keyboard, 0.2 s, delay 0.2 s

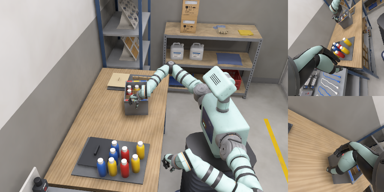R -86 1090 1352, -7 100 2, -69 -6 72, 43, tips 12 12 104, 18 67 105, 3 68 105. L 109 966 729, -5 100 3, 60 6 -80, 12, tips 12 -27 105, 17 -52 105, 4 -51 106. Base. Camera 1307, -1 60 80, 100 1 0

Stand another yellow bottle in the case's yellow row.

R> d8 s48 q7 l1 L> x1
